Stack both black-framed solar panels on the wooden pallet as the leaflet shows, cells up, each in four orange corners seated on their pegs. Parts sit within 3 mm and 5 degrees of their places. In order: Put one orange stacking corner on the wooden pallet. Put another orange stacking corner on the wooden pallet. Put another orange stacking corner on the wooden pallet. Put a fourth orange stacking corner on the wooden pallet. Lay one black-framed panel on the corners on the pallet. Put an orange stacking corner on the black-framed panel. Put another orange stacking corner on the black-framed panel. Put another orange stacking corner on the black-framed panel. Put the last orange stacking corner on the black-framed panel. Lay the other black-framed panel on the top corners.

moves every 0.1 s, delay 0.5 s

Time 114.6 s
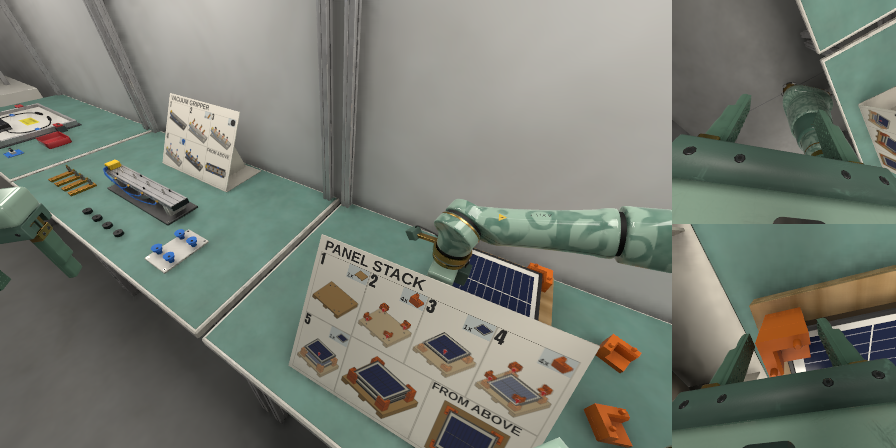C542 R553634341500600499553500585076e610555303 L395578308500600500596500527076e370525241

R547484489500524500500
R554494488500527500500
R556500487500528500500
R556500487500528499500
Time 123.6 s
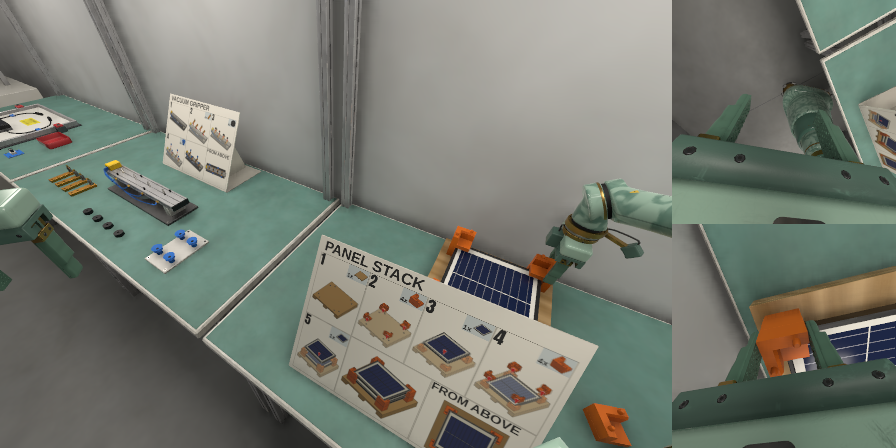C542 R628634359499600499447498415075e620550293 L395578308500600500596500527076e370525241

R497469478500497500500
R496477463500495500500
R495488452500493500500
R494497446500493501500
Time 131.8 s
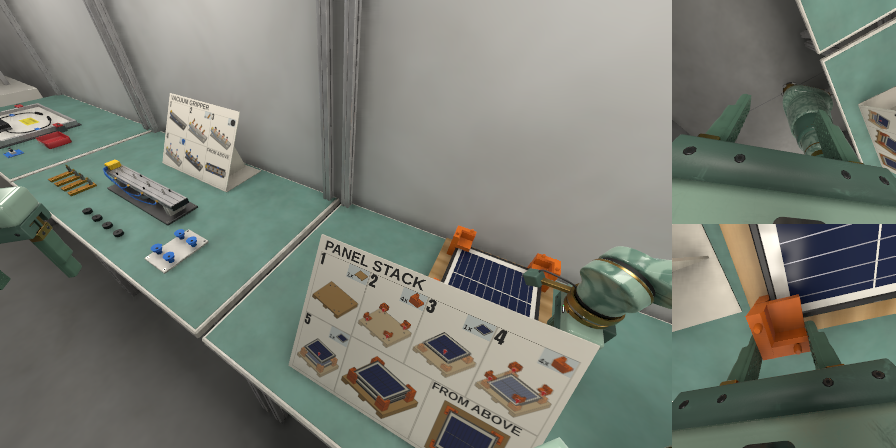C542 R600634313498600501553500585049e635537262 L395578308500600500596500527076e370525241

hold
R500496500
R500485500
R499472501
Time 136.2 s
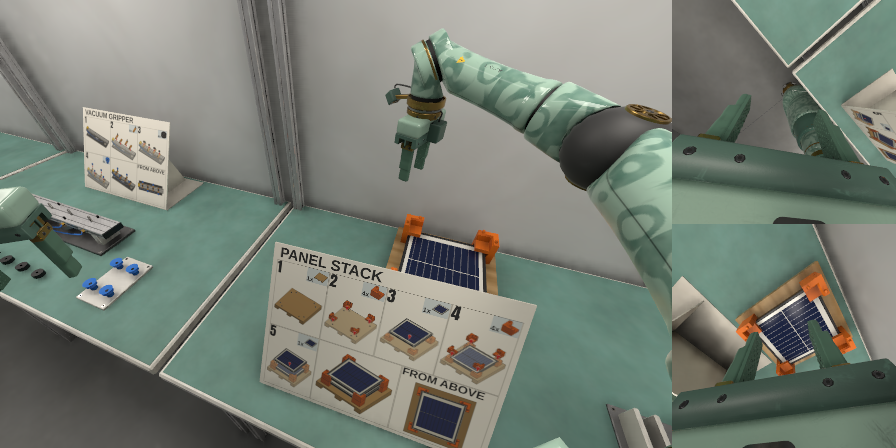C542 R539578384500600500565500576056e577535322 L395578308500600500596500527076e370525241

B506510415
B506510414
B507510413
B507509413
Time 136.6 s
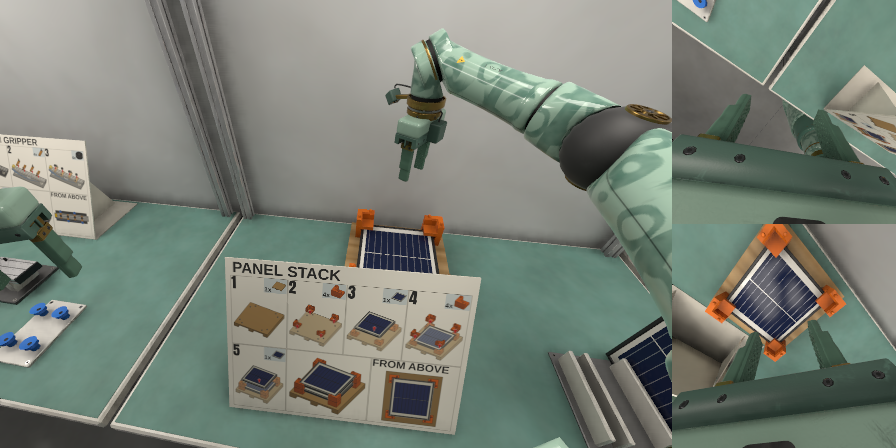C542 R539578384500600500565500576056e577535323 L395578308500600500596500527076e370525241

B506509414
B506509416
B506510418
B506509421
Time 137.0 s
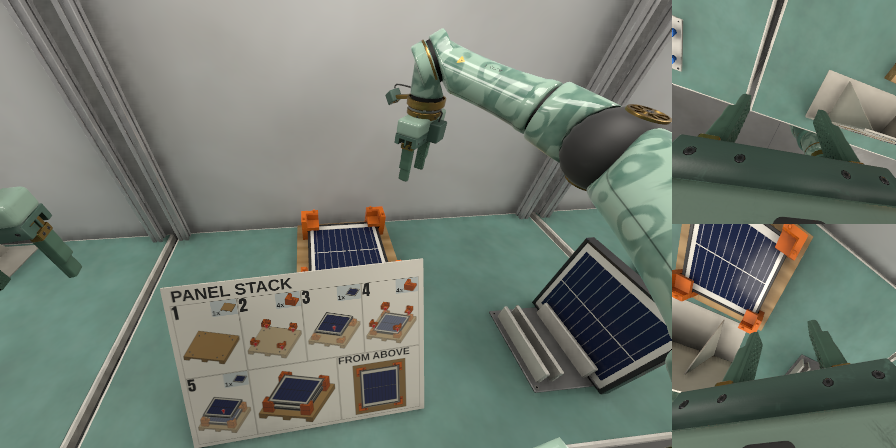C542 R539578384500600500565500576056e574535325 L395578308500600500596500527076e370525237

B505508425
B505508429
B505508434
B504507440
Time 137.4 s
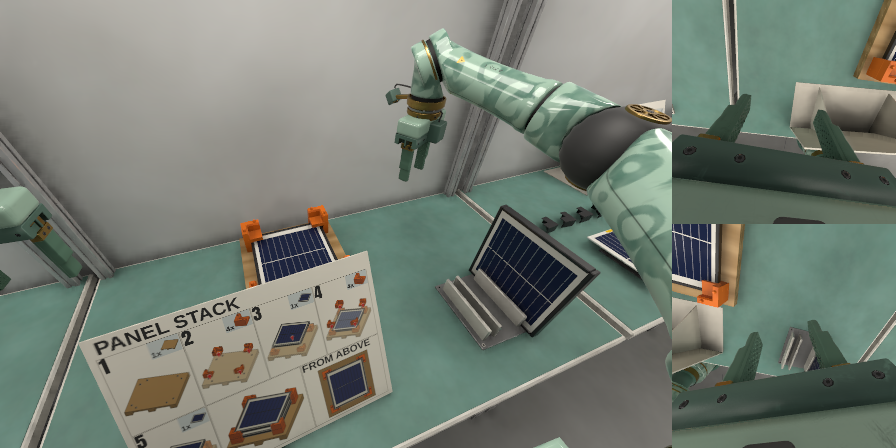C542 R539578384500600500565500576056e577535323 L395578308500600500596500527076e369525241

B504506446
B503505452
B503505459
B502504466
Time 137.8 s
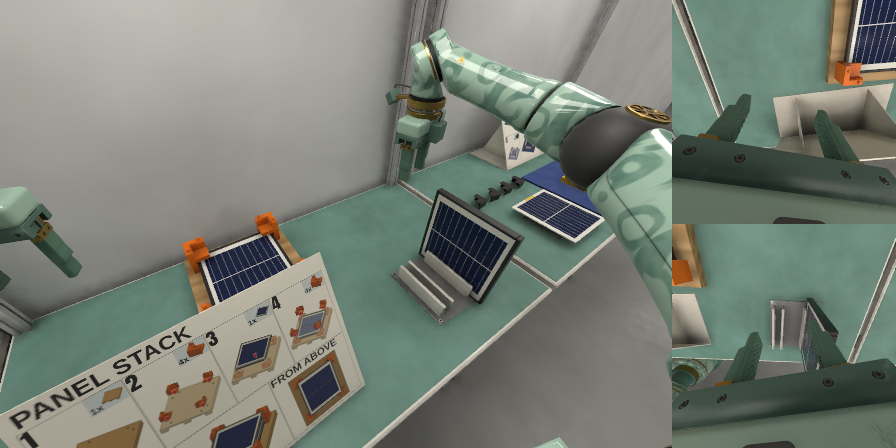C542 R539578384500600500565500576056e575535324 L395578308500600500596500527076e370525238

B502503474
B501502481
B501501489
hold
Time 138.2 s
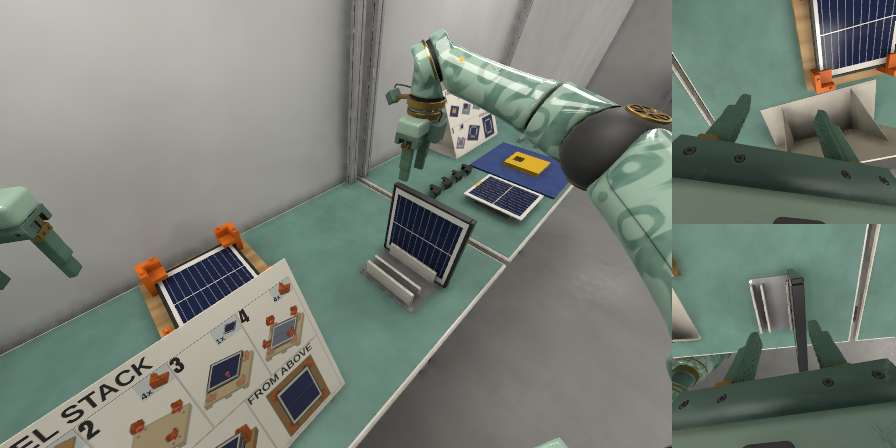C542 R539578384500600500565500576056e577535322 L395578308500600500596500527076e369525241

hold
hold
hold
hold
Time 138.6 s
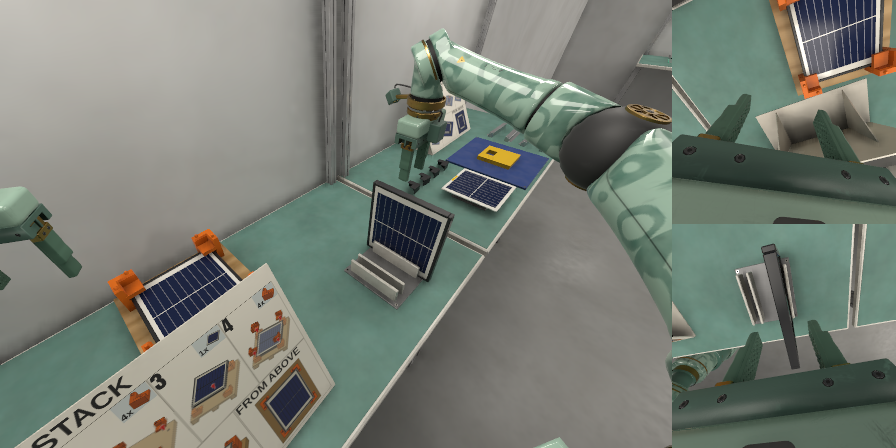C542 R539578384500600500565500576056e577535323 L395578308500600500596500527076e370525241

R501508498
R502517496
R504527494
R504532493
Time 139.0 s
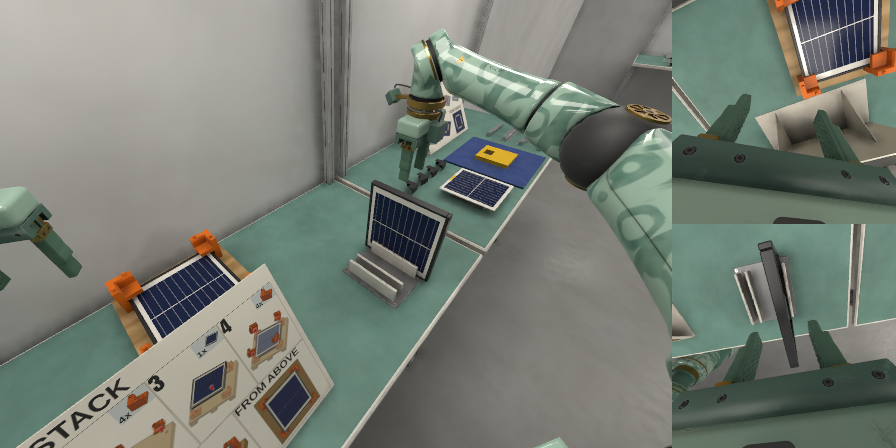C542 R539578384500600500565500576056e577535323 L395578308500600500596500527076e370525241

R504533495
R502530497
R501529498
R500529499
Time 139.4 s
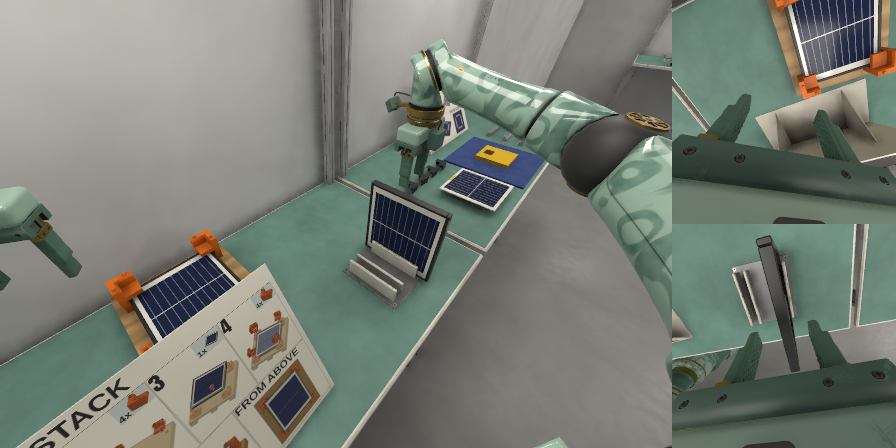C542 R539585383500600500565500576056e579539322 L395578308500600500596500527076e370525241

R500522499
R500513499
R501505499
hold
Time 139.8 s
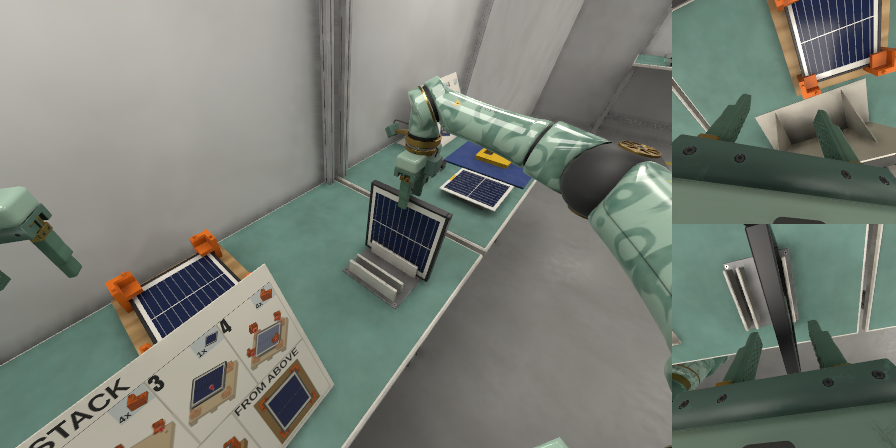C542 R540600381500600500565500576056e582546321 L395578308500600500596500527076e370525241

R500500500
R500500500500500500460
R500500500500500500460
R500499500500500500460
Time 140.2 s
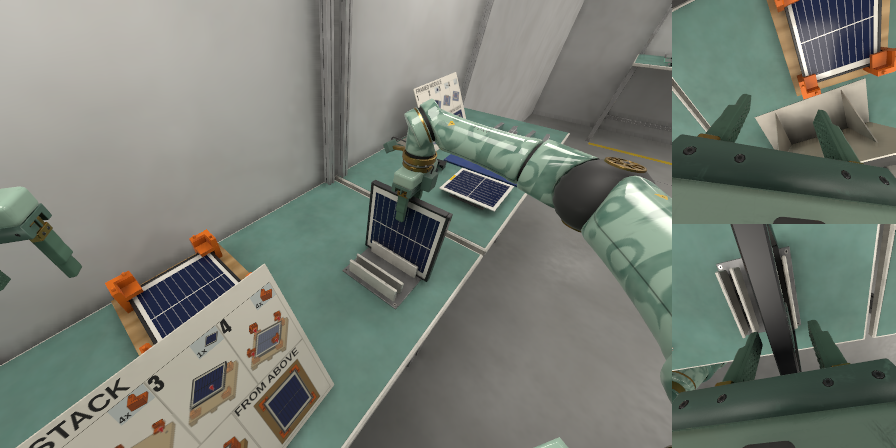C542 R540605381500600500565500576056e582550321 L395578308500600500596500527076e370525241

R500499499500500500482
hold
hold
R500500500
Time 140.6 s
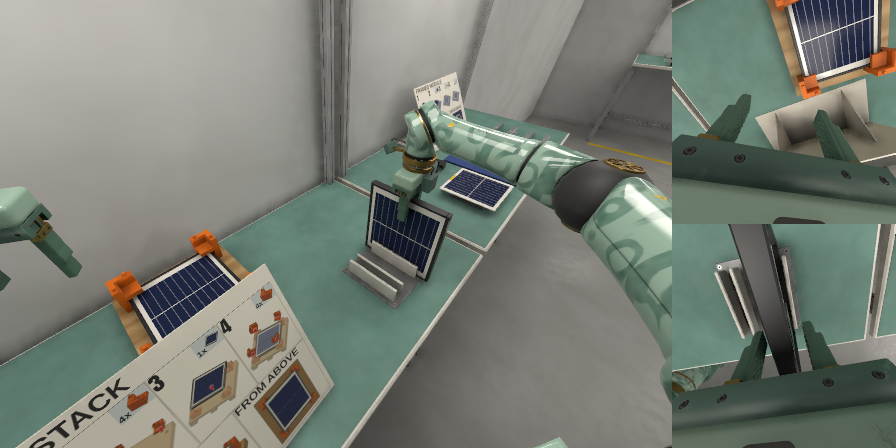C542 R540605381500600500565500576018e581550321 L395578308500600500596500527076e370525241

hold
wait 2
R500485499 L507498507505506508479
R499470499 L514497514511512517500
R495456497498503503500 L521493520515517525500
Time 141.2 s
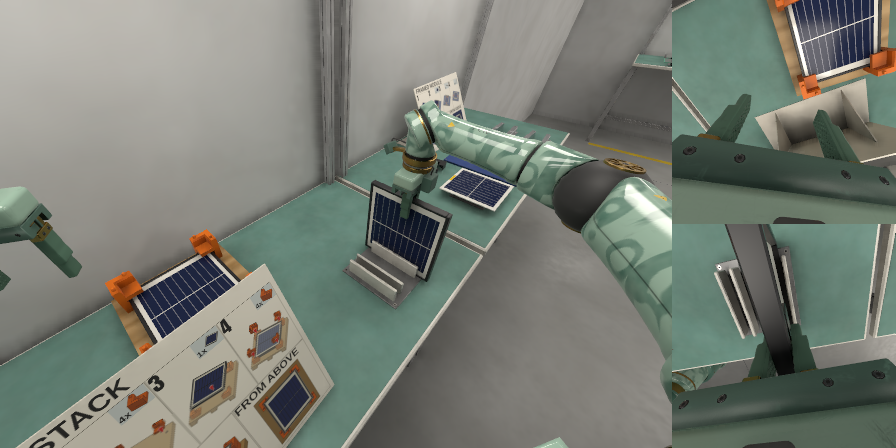C542 R540605382500600500565501576018e581550321 L395578308500600500596500527076e370525241

R490452494495506507500 L525491523518520529500
R480463489491511513500 L527488525520522530500
R473479486488517518500 L527485525521524529500
R470492485487519519500 L528482525521525529500
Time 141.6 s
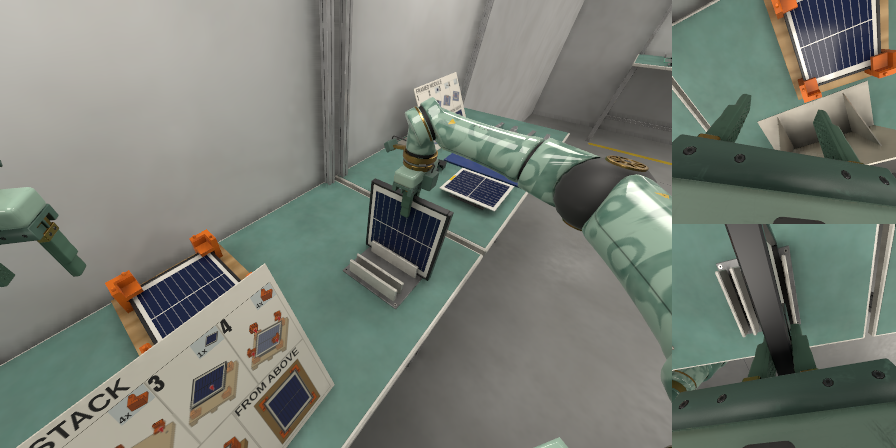C542 R540600381500600499565501576018e582547321 L397577311489599507598510519055e371524243

R471494487487518520500 L529479525520526528500
R470496488488518521500e504527496 L530475524520527526500
R468496489489518522500e506532494 L529472523520528525500
R466497491491517523500 L529469521520530524500
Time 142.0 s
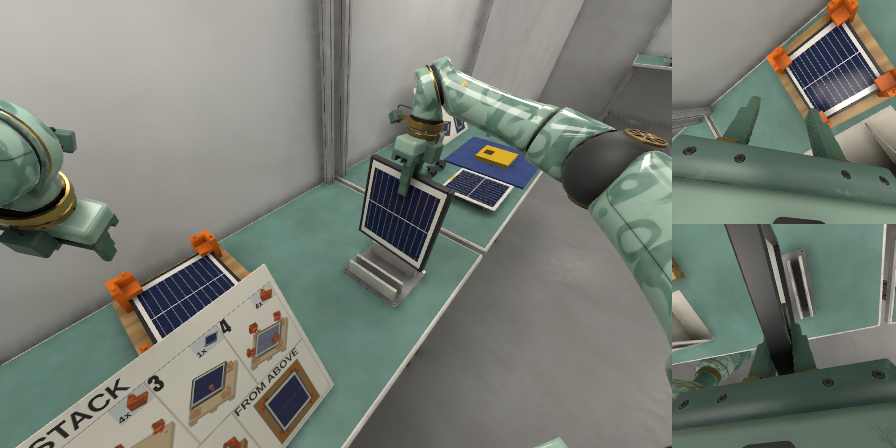C542 R531586377479597487576525560018e580542322 L409572323455577546585553495055e377520253

R465497493492517523500 L529467519519532523500e493506492
R466497494493517524500 L528464517518533521500e487499482
R466496495495517524500 L528460515517534520500e485492475
R466495495497518524500 L526457512515536519500e484489468
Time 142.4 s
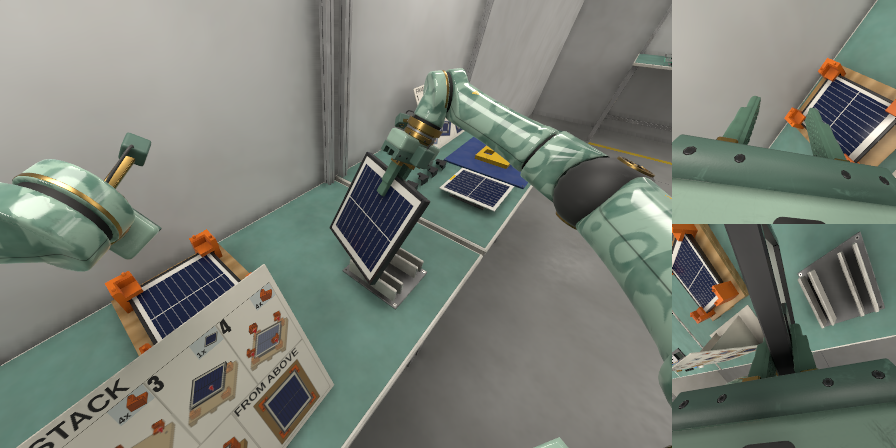C542 R520585372450585481577553536018e582553320 L420563333455546577559580487055e381522260

R465493495498518524500 L524455510513536517500e484489466
R463489495500518524500 L518461506510532514500e488491471
R461485495502519524500 L513470503507525510500e492493479
R458478496503520521500 L506483501504514505500e496498489
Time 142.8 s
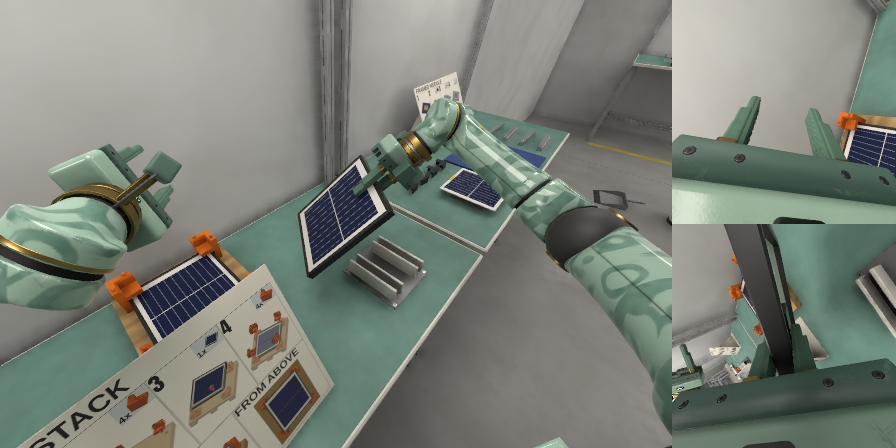C542 R506585370421561490560579511018e584569314 L432548341488513598525596490055e377522255

R456472498504519519500 L500493500e498500495
R459462503505514516500 Le499503499
R465457509504508514500
R478460514504502512500
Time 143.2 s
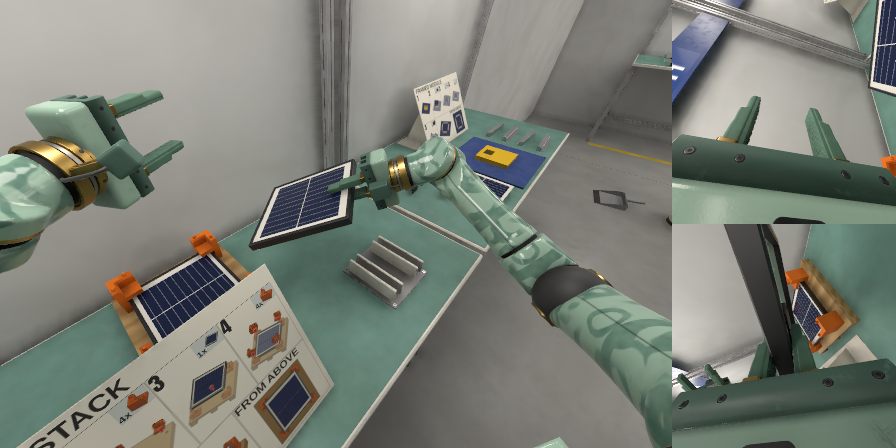C542 R490581369406532515532595497018e581588304 L441533344530501595501600499055e373517244

R490469515504498511500
R498481510504498507500
R500491503 L501499499
hold
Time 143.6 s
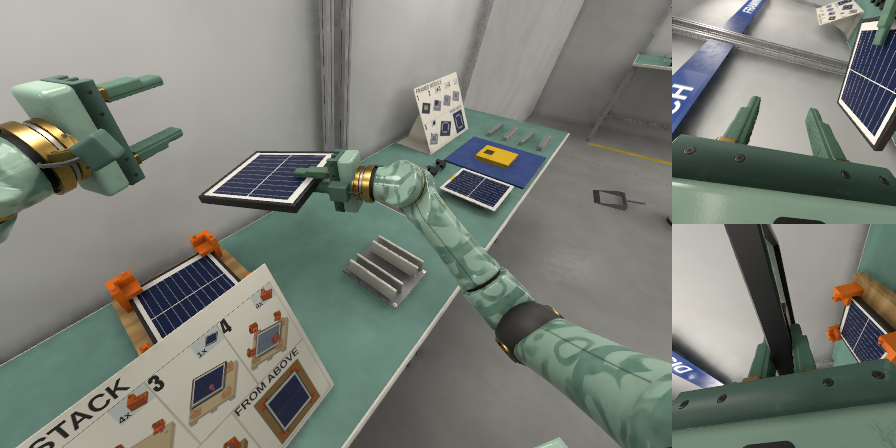C542 R472566372407509537508600496018e567596301 L441531344534500594500600500055e373517243

hold
hold
R501497499
R501496498 L501499498
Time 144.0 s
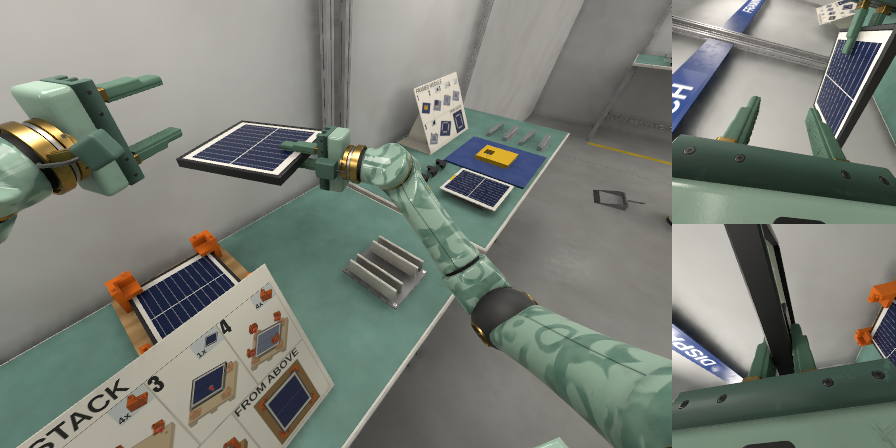C542 R471561375406502535501600499018e562593304 L441531344534500594500600500055e372518243

R501496498
hold
L500499499
R500498499501500502500
L500501499
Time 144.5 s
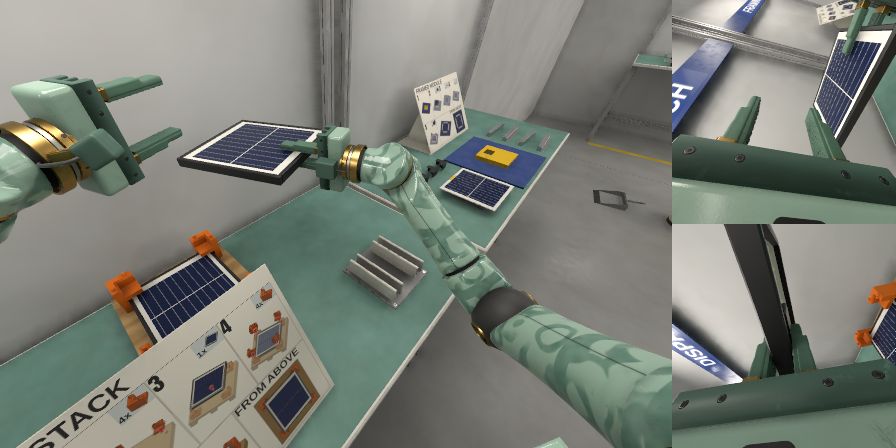C542 R471560375406502535501600499018e563593304 L441531344534500594500600500055e372518243

L501510500503500499500
L503521501506500497500
R500498499501500502500 L504533503508500496500
L505541504510500495500e501548517
L505545504511500494500e504549517
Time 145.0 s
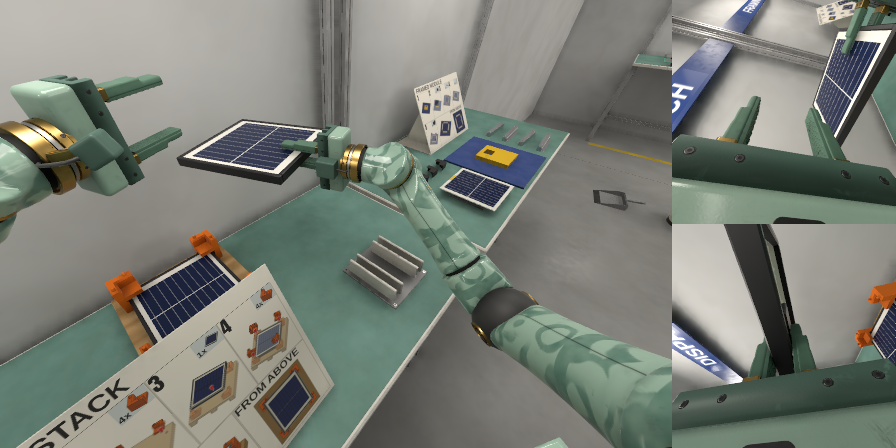C542 R471560375406501535501600499018e563593304 L441531344534500594500600500055e372518243

L506546503511501494500e508551515
R501498499501500502500 L506546504511500494500e511549514
L506542505511500494500e515543515
L509528513508500496500
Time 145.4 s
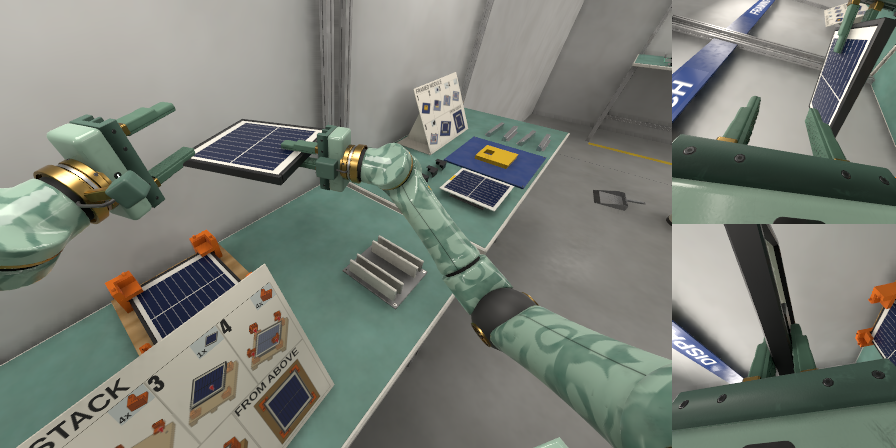C542 R471560375406501535501600500018e563594304 L443544346534489593505599510055e372533248

R500497499 L512511522505500498500
L513497527
L512491528
L511487528500500500500
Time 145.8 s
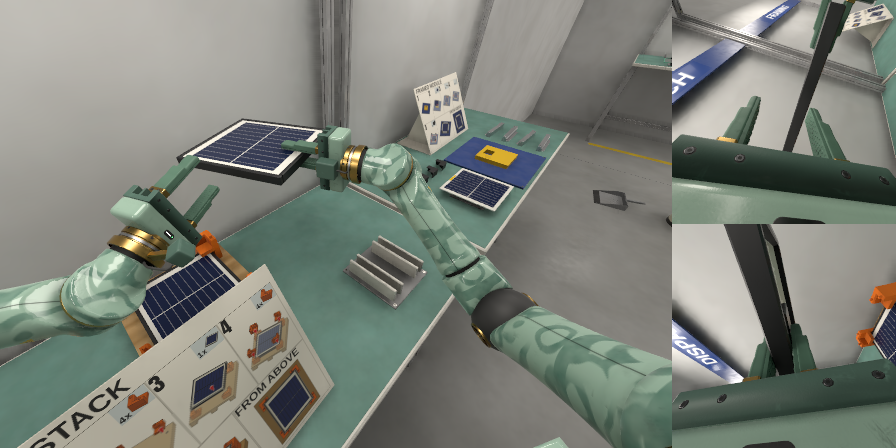C542 R471561375406500535500600500018e563594304 L445563348532471590513596526055e376553255

L510488526
L508490519e512492514
L505493511
L502496504
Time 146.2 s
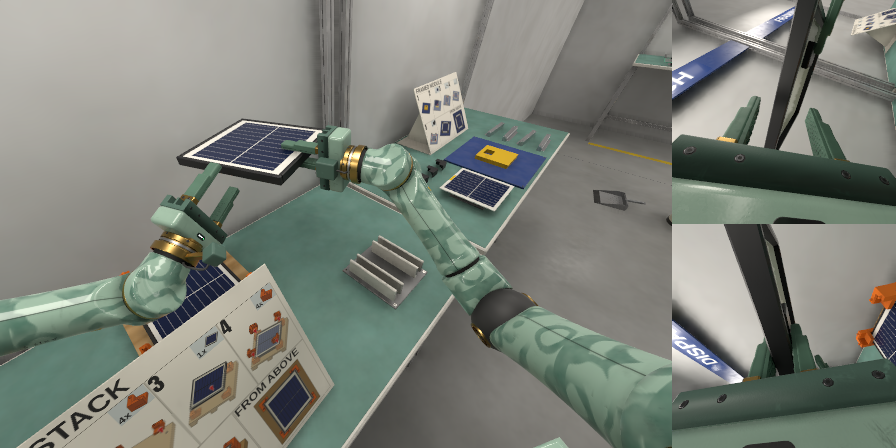C542 R471560375406500535500600500018e562594304 L450564361532466589515594530055e384557264

hold
hold
L500499500500500500460
L500499500500500500460
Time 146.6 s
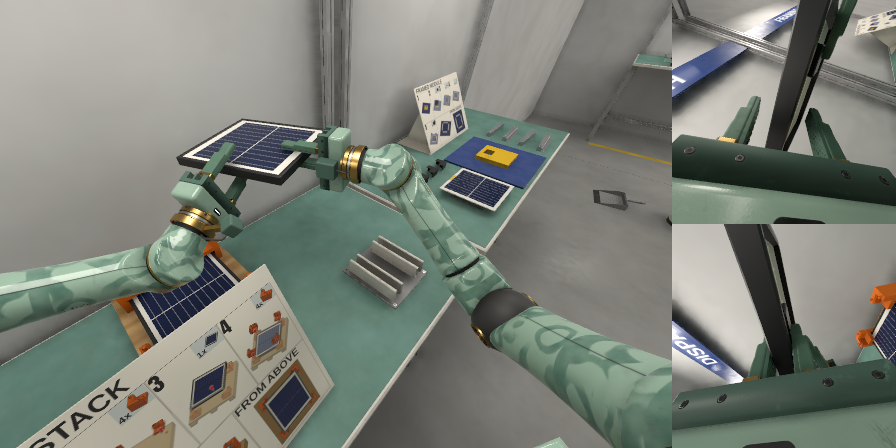C542 R471561375406500535500600500018e562594304 L453561368532466588515594530055e389555270

L501499499500500500460
L501499499500500500477
hold
hold
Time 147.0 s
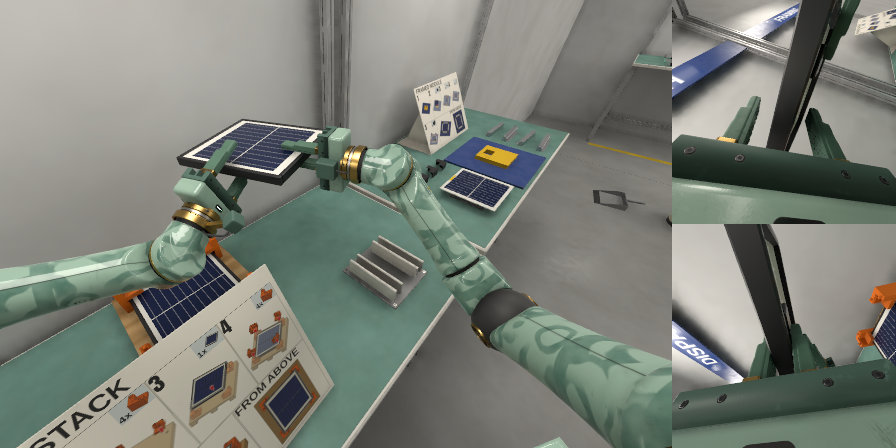C542 R471561375406500535500600500018e562594304 L453561368532466589515594530037e389555270

hold
hold
hold
hold
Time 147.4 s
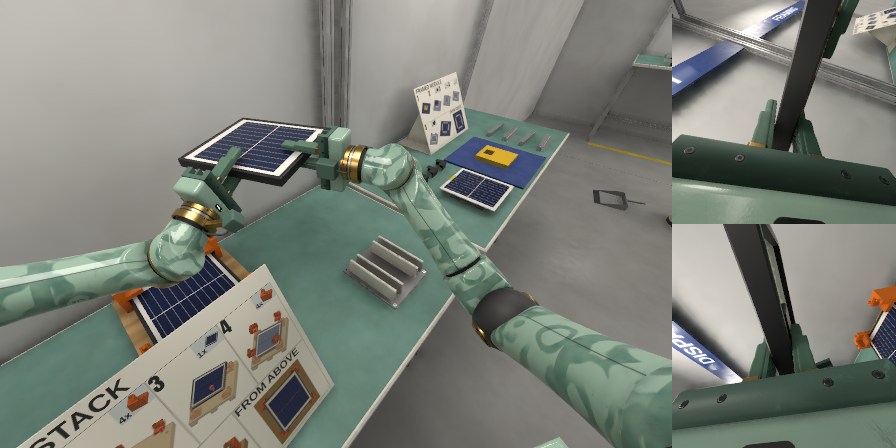C542 R471561375406501535501600502018e563594304 L453561368532468589515595529019e389555270

R499498498498499502538
hold
hold
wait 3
R504500497 L500497499
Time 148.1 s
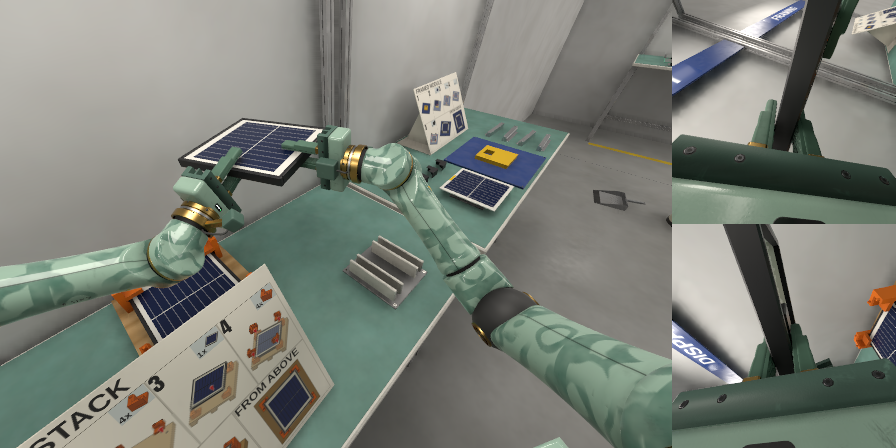C542 R471560375406500534501600501056e563593304 L453562368532468589515595529019e389555270

R509499495
R516499493
R524499490
R532499486
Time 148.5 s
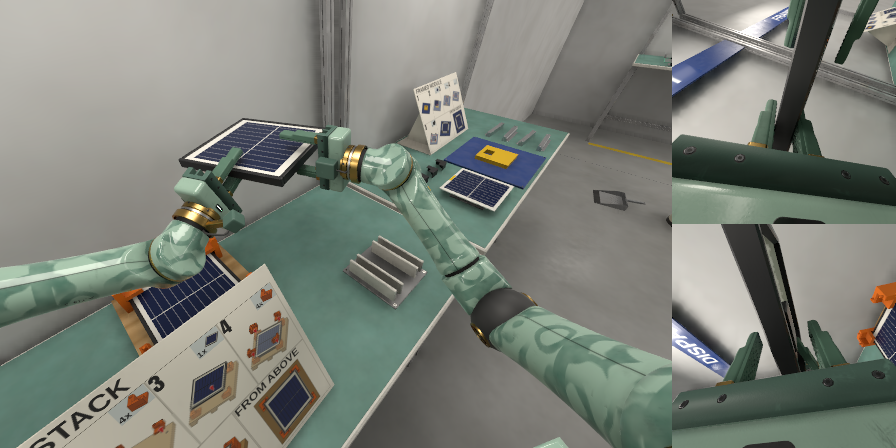C542 R471560375406500534500600500056e562594304 L453562368532468589515595529019e389555270

R538498484
R537498481495499494500 L496501496501501500500
R531496477485497485500 L487507492501503501500
R518490474476497478500 L476515486501505502500
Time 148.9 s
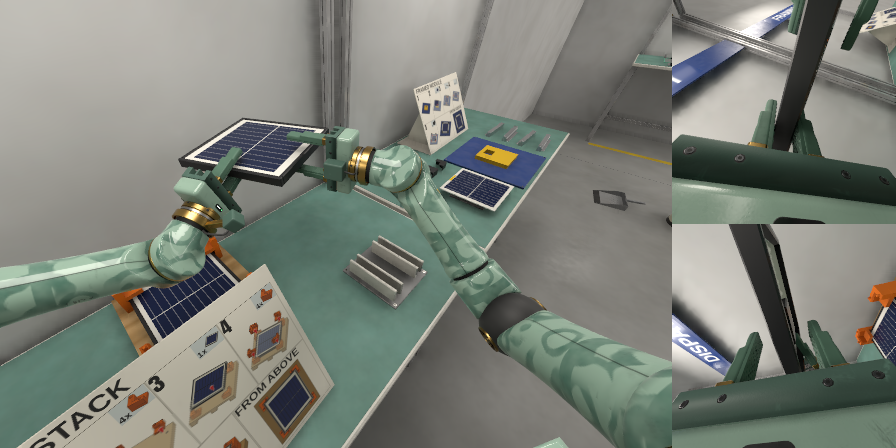C542 R478560373406500535500600500056e568595302 L453562369532468589515595529019e389555270

R502483473471499475500 L468522482501506503500
R487480474469502473500 L464526478500506502500e481501478
R475480474469505472500 L464528477499506502500e482500478
R465485473470506472520 L465528476499506501500e484501478
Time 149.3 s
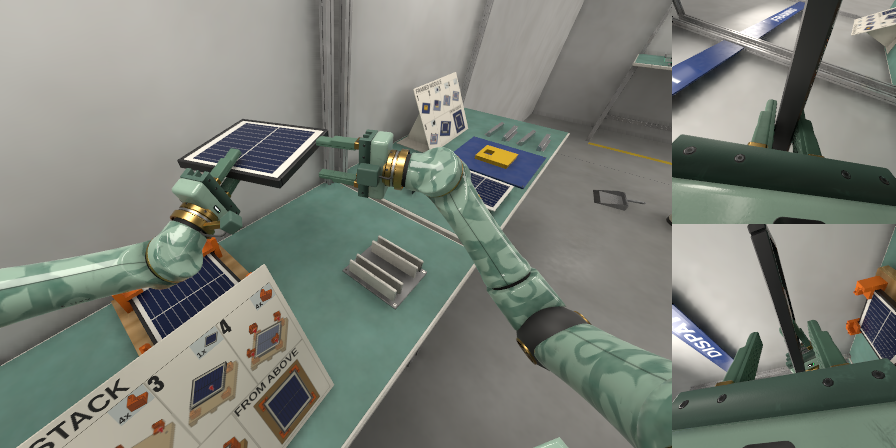C542 R492560365406512533509599491056e583592299 L450563367535468588515595528019e387555268

R458492473472507473500 L465527476499505501500e486502478
R455500473475507475500 L465527475498505501500e488502480
R455509475478507478500 L465527474498506502500e489501480
R455516478480507480500 L465526474498506502500e491501483
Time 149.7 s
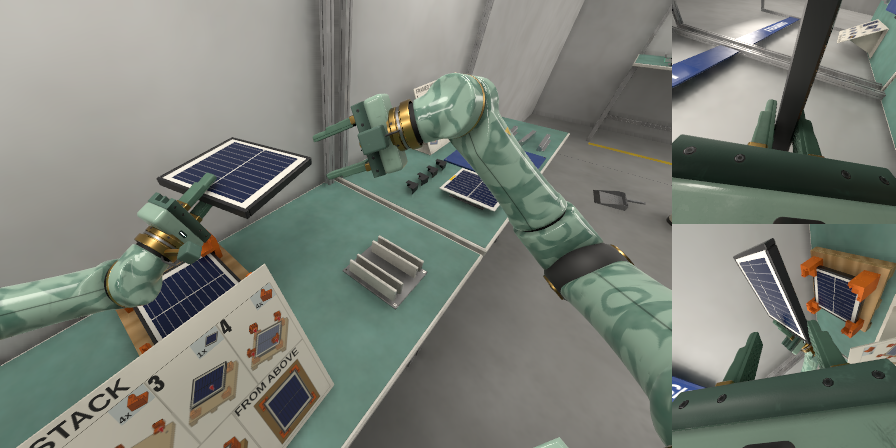C542 R487552353424562517546571447056e582568316 L435575357546473584513596524019e379554259

R456522481483507482500 L466525474498506502500
R462522483486506485500 L466525473497506503500
R471519486490504489500 L466525472497506503500
R482512490494503494500 L470520475497505503500
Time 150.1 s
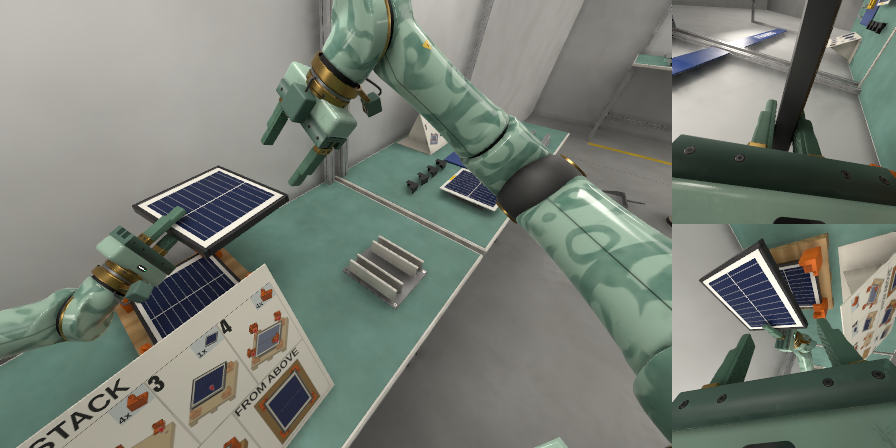C542 R471553344449586499558533426076e558546325 L423586348554477581513597519019e374554250

R493506495 L477515481498504502500
L486508488499502501500e498507491
R502500500500500500500 L495504495
R501499499
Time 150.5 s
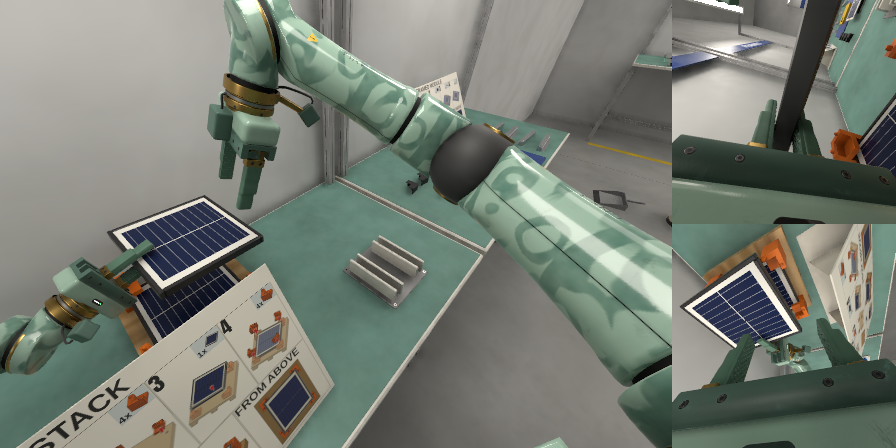C542 R455562337470594483555503417076e535539322 L409597336563485576510599512019e371554244

hold
hold
L501497499
hold
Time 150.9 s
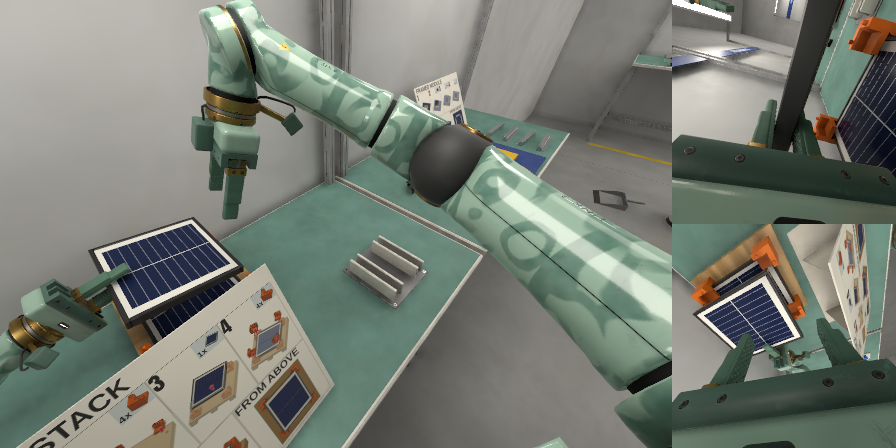C542 R453564336471594482554500416076e532539321 L402603330567490574507599507019e369556240

R501500500
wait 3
L503505499502500499500
L505512500
L506517500502500498500
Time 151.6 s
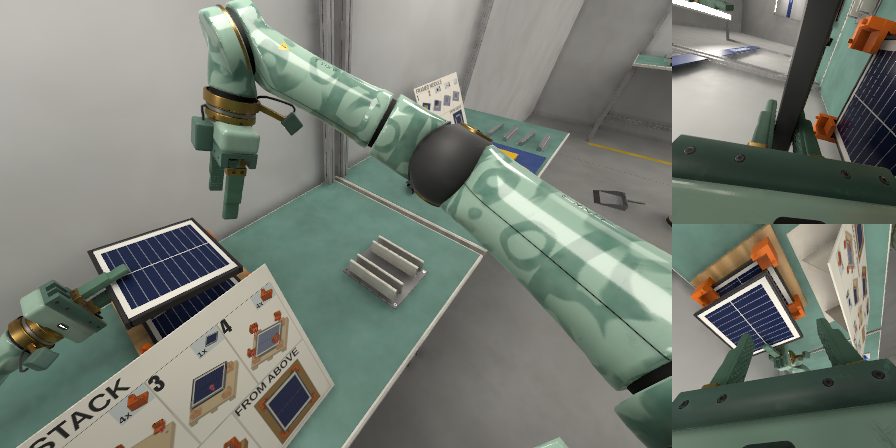C542 R453564336471594481554500416076e532539321 L402603331567489574507599508019e370556240

L506517500
L504517499
L502515500
L501515499
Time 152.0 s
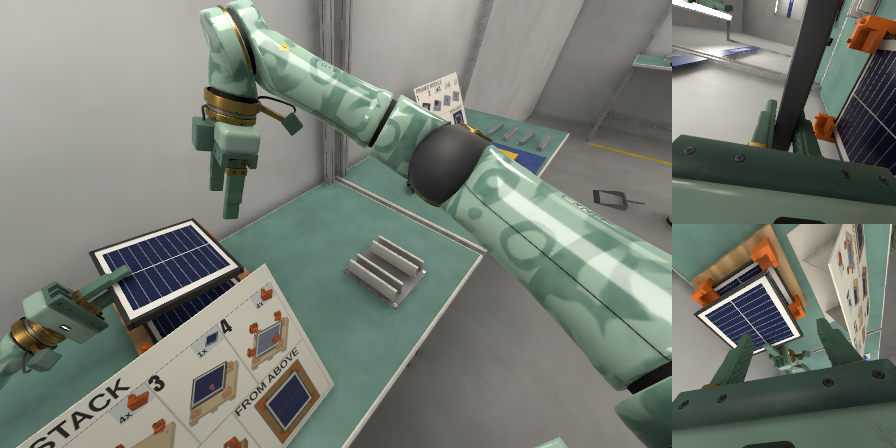C542 R453564336471594482554500416076e532539321 L402605331566489574507599508019e371558242

L500515500
L501513500
L501511499
L501508499499500502500
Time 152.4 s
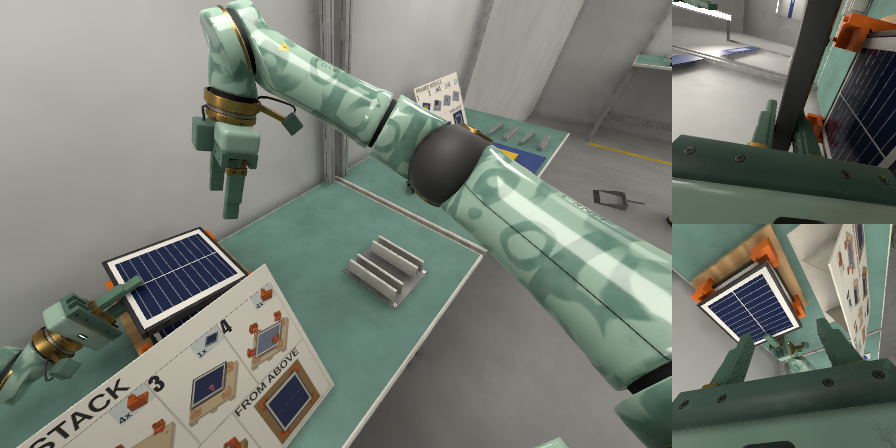C542 R453564336471594482554500416076e532539321 L404614331567488574508599509019e374565245

L501507499496500504500
L501505500493500507500
L500506499490500510500
L499505499489500511500
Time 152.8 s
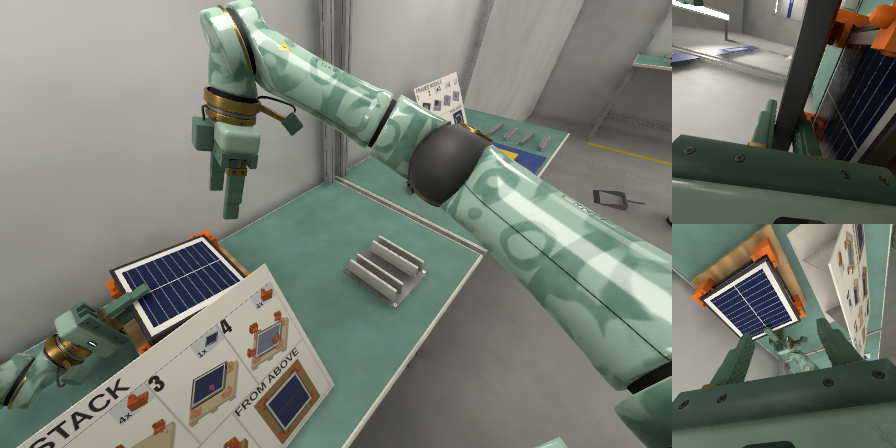C542 R453564336471594482554500416076e532539321 L404620331567488574508599509019e377570246

L499504499490500510500
L499502499493500507500e494488495
L500500499
hold
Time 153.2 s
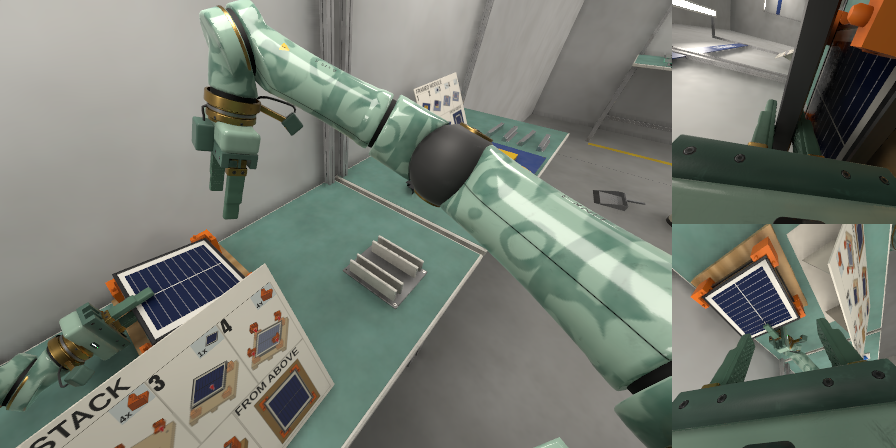C542 R453564336471594482554500416076e532539321 L404622331567500574500600500019e375566246

hold
hold
hold
L501501500502500499500
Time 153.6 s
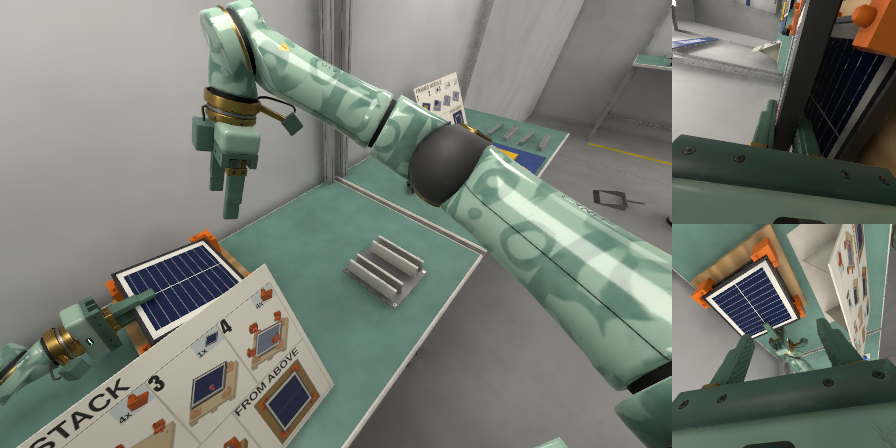C542 R453564336471594481554500416076e532539321 L404624331566514574491599490018e372561245

L502503500503500498500
L502505501504500498500
L501505501504500497500
L501507500505500496500
L501507499505500496500
L501505499
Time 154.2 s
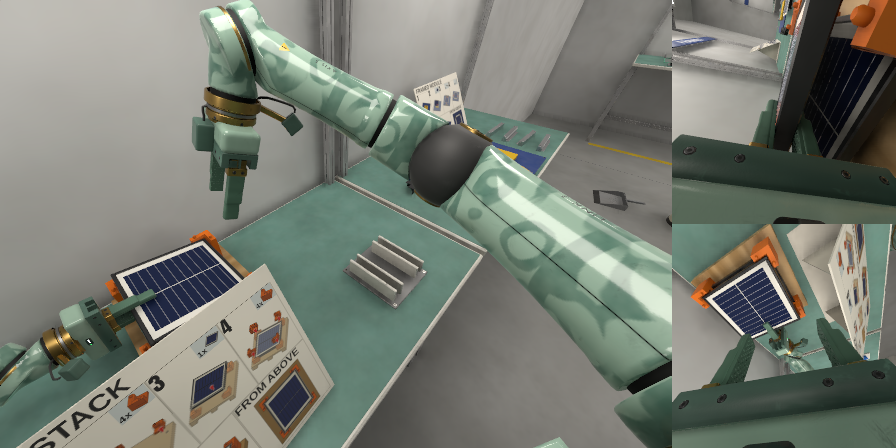C542 R453564336471594482554500416076e532539321 L404625331567512574492599491018e373563245

hold
L501499500
hold
hold
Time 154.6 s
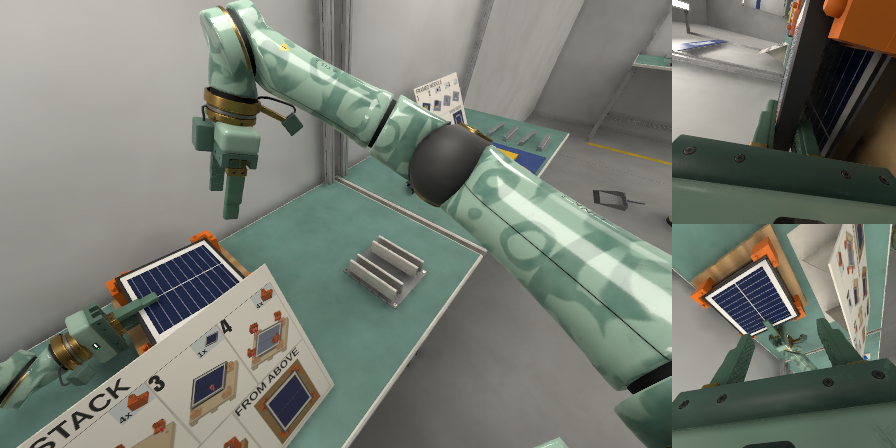C542 R453564336471594482554500416076e532539321 L404628331567503574498600498018e377569247

hold
L501499500501500501515
hold
hold
L500499500500500500500
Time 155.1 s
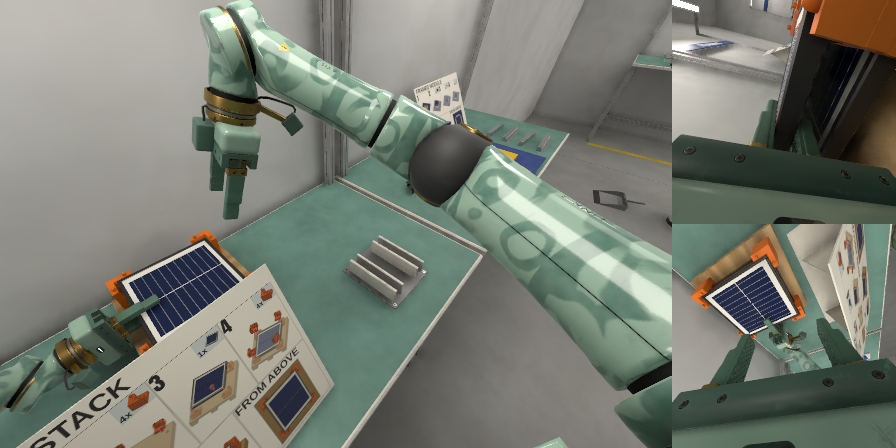C542 R453564336471594482554500416076e532539321 L404628331567502574499600499018e377570247

L499499498499500500500
L497500496498500501500
L493500492498500503500
L488500487498500503500
L483500481498500502500
L480500477
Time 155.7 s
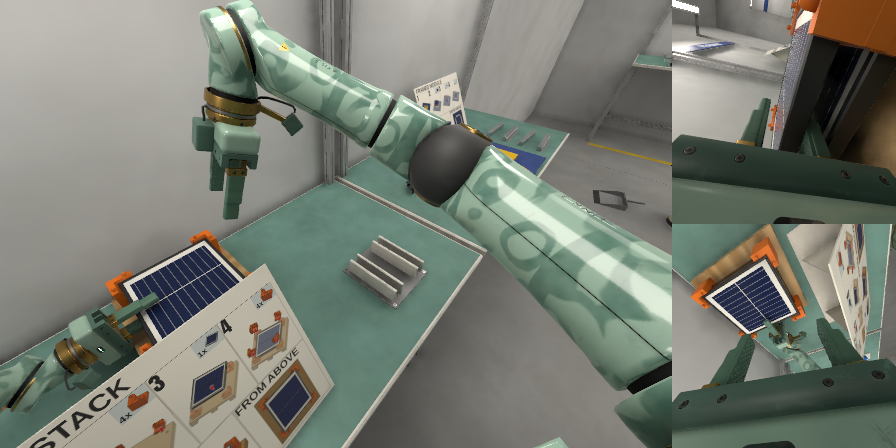C542 R453564336471594481554500416076e532539321 L404629331567502574498600499033e377570247

L477499475
L475497473
L478490475500500501500
L483479480
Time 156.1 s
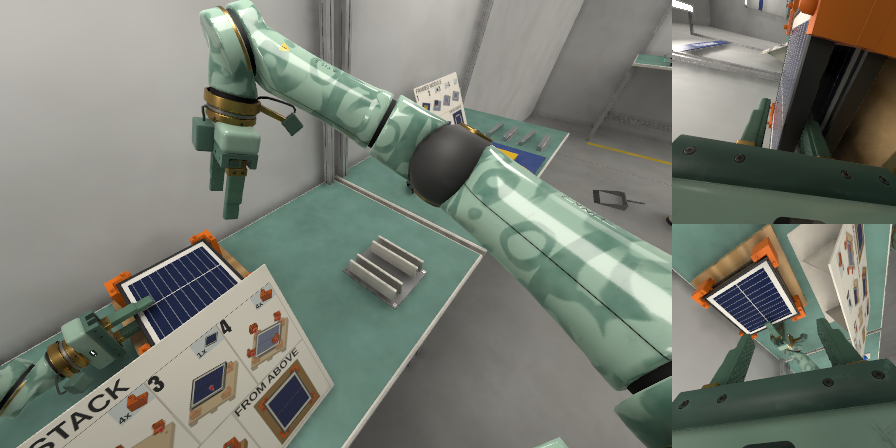C542 R453564336471594481554500416076e532539321 L400629327567506574495600496033e374568244

L486469484
L486464484
L487466485
L490474488
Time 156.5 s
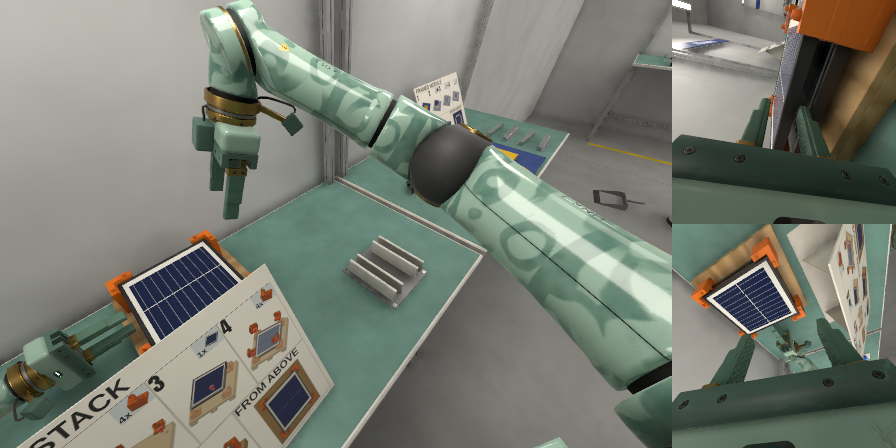C542 R453564336471594481554500416076e532539321 L391628317567507574495600495033e371565236

L494484493
L497492497
L500497499
hold
